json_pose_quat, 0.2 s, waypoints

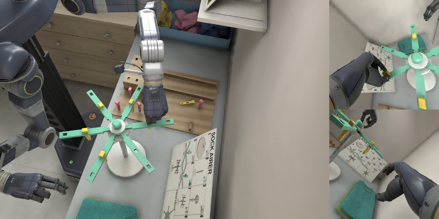R 255 -476 1051, 59 -2 -81, 80 21 57, 70, tips 15 4 125, 24 89 126, 6 89 125, -10 40 66, -21 39 60. L 489 -184 1137, -7 -3 -100, -40 91 0, 4, tips 15 -32 124, 16 -58 125, 7 -44 65, -10 -42 57, -21 -41 52. Base. Camera 623 -575 1893, -10 50 -86, 97 25 3
{"right": {"position": [0.255, -0.476, 1.051], "rotation": [0.246, 0.601, 0.738, 0.185], "gripper": 0.070, "thumb": [0.015, 0.004, 0.125], "index": [0.024, 0.089, 0.126], "middle": [0.006, 0.089, 0.125], "ring": [-0.010, 0.040, 0.066], "little": [-0.021, 0.039, 0.060]}, "left": {"position": [0.489, -0.184, 1.137], "rotation": [0.038, 0.207, -0.978, 0.008], "gripper": 0.004, "thumb": [0.015, -0.032, 0.124], "index": [0.016, -0.058, 0.125], "middle": [0.007, -0.044, 0.065], "ring": [-0.010, -0.042, 0.057], "little": [-0.021, -0.041, 0.052]}, "base": [0.000, 0.000, 0.000]}

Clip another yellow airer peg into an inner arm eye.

{"right": {"gripper": 0.071, "ring": [-0.010, 0.041, 0.066]}, "left": {"position": [0.489, -0.184, 1.131], "gripper": 0.000, "thumb": [0.016, -0.039, 0.122], "index": [0.017, -0.051, 0.123], "middle": [0.007, -0.044, 0.066], "ring": [-0.011, -0.042, 0.057]}}
